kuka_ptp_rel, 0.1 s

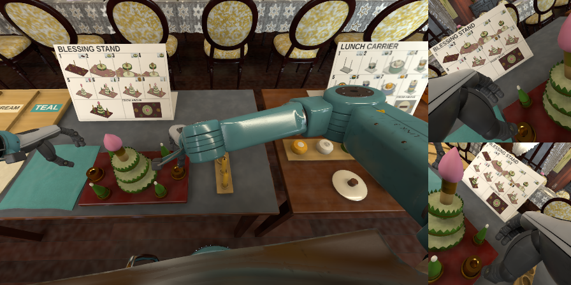R joints 74 16 -94 114 -151 79 -84, 407 58 159, -2 21 -98, 98 19 3, 54, tips 16 12 124, 21 81 125, 4 82 126. L joints 8 60 -5 110 65 -60 16, 453 357 158, -3 -23 -97, -99 13 -1, 53, tips 15 -13 124, 22 -81 125, 4 -81 125. Torso joints 364. Base. Head -8 55. Camera 121 -10 609, 57 -8 -82, -14 -99 0

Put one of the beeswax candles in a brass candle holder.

R: PTP_REL {A1 0.79, A2 3.52, A3 -0.35, A4 2.37, A5 0.98, A6 -2.25, A7 -2.58}
R: GRIP(54.5)
L: PTP_REL {A1 5.88, A2 -1.80, A3 -3.20, A4 -3.11, A5 0.95, A6 -2.31, A7 -3.34}
L: GRIP(53.4)
